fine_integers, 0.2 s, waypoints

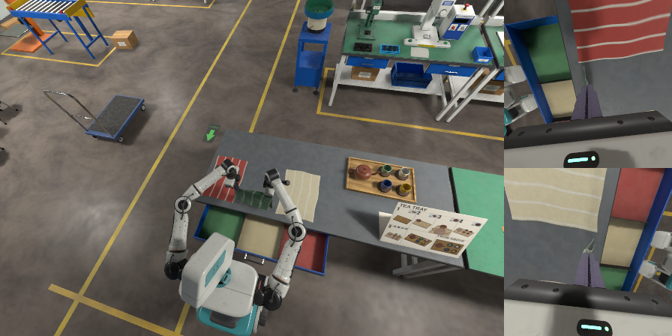R 577 -114 1002, -1 5 -100, -100 2 1, 3. L 582 106 1003, 0 -4 -100, 100 -2 0, 3. Base. Camera 26 -254 2284, 48 20 -85, 26 -96 -8
57741,-11414,100174,-21769,22221,640,250,58160,10615,100311,22250,21774,-524,253,0,0,0

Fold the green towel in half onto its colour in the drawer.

57662,-11326,100221,-21798,22232,612,0,58040,10777,100311,22245,21772,-549,0,-414,-2,645
